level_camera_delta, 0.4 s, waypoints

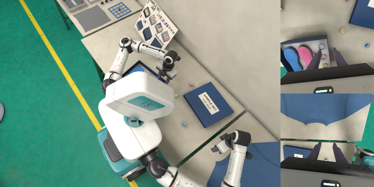R 452 1025 159, 1 100 0, -88 1 -48, 50. L 165 1061 597, -8 99 -8, 73 0 -68, 51. Base. Camera 1214, 1 90 43, 100 -1 0

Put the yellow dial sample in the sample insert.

R500500500500500500500 L584512478497501502503 B500500500
